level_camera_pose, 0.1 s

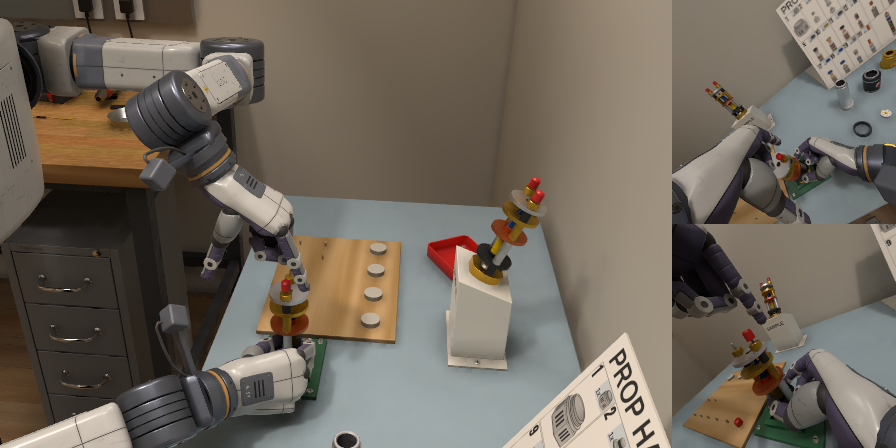R -58 611 744, 15 36 92, 99 -12 -12, 7, tips 22 31 124, 17 63 125, 6 44 69, -10 41 61, -22 40 55. L -93 490 726, -7 100 1, -99 -7 11, 71, tips 15 12 123, 15 -105 124, 6 -44 74, -10 -40 66, -21 -39 59. Base. Camera 1475, 0 50 87, 100 -1 0
R486653436515536592599488488007t500500500i500500500m500500500r500500500l500500500 L477622431493600501401493511071t500500500i500500500m500500500r500500500l500500500 B500500500

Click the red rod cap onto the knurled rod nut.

R485656436514538591599490489009t493499500i498500500m500500501r500500501l501500502 L477625431493600501401493511072r500500499
